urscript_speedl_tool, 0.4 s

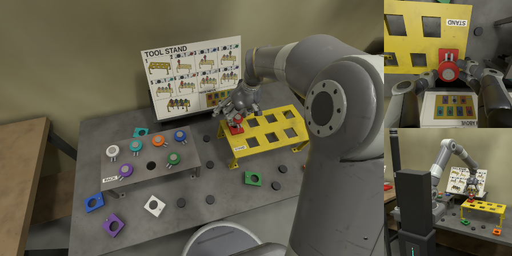R 194 622 464, -3 100 3, -97 -2 -25, 44, tips 0 -34 176, 30 26 177, 0 34 178, -30 94 177. Base. Camera 839, 0 84 54, 100 0 0

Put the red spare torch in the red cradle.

speedl(in_tool([0.000, -0.001, 0.025, 0.00, 0.00, 0.00]), a=5)
rq_move(206)
set_thumb([0.000, 0.000, 0.000])
set_index([0.000, 0.000, 0.000])
set_middle([0.000, 0.000, 0.000])
set_ring([0.000, 0.000, 0.000])
set_base([0.000, 0.000, 0.000])
